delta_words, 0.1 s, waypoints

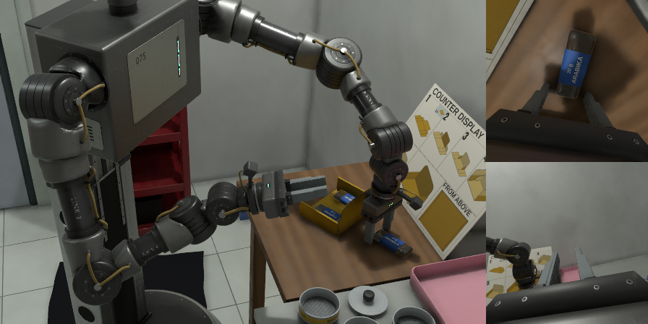R 168 823 1087, 97 -22 1, -2 -10 -99, 30. L 359 1126 1292, 0 100 0, -73 0 -69, 66. Camera 1142, 0 57 82, 100 -1 0

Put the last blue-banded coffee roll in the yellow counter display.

R up 1 tipaway 0 L up 1 tipaway 0 close 34
